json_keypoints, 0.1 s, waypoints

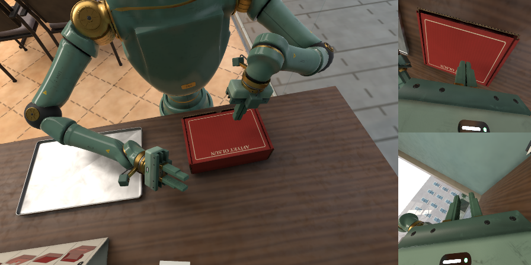R 578 -129 956, 73 63 27, 56 -33 -76, 21. L 434 86 956, 5 -25 -97, 13 96 -24, 1. Base. Camera 750 -112 1482, -49 11 -86, 31 95 -5
{"right": {"points": [490.6, -204.1, 923.7, 566.6, -121.9, 971.5, 589.7, -135.4, 940.3]}, "left": {"points": [428.4, 115.9, 1072.2, 435.6, 95.8, 953.7, 432.8, 75.7, 958.7]}, "base": [0.0, 0.0, 0.000]}

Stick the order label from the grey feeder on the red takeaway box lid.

{"right": {"points": [507.2, -205.2, 921.9, 591.6, -132.3, 971.2, 612.8, -146.0, 936.0]}, "left": {"points": [441.1, 123.3, 1073.2, 449.6, 101.0, 954.9, 446.4, 76.8, 962.0]}, "base": [0.1, -0.1, 0.000]}
